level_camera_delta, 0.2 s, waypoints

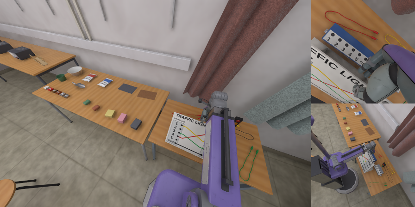R 340 647 407, -23 84 -49, 36 55 76, 25, tips 15 27 122, 21 68 123, 4 67 123, -12 69 120, -28 70 108. Base. Head 23 49. Camera 926, 0 75 66, 100 0 0

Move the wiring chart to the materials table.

R499506497500500500501t500500500i500500500m500500500r500500500 B500500500 E500500
